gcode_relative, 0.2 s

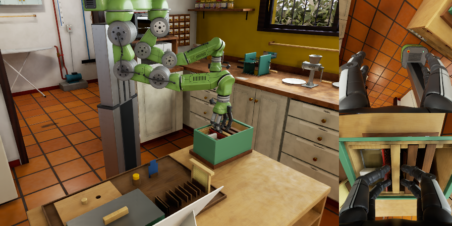R 542 -67 153, 0 0 -100, 52 86 0, 23, tips 19 -19 147, 18 20 147, -18 19 146, -18 -19 146. L 395 355 256, 0 0 -100, 0 -100 0, 126, tips 18 74 147, 18 -74 147, -18 -74 147, -18 74 147. Base. Camera 787 -1255 725, -38 85 -38, 92 40 -1

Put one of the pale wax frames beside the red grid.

T1 G91 G1 X-0.5 Y-0.1 Z2.3 A0.0 B0.0 C0.0 S25.8
T1 M100 (thumb) 0.0 -1.4 -0.1
T1 M100 (index) 0.0 1.2 0.0
T1 M100 (middle) 0.0 1.6 0.2
T1 M100 (ring) 0.0 -1.8 0.0
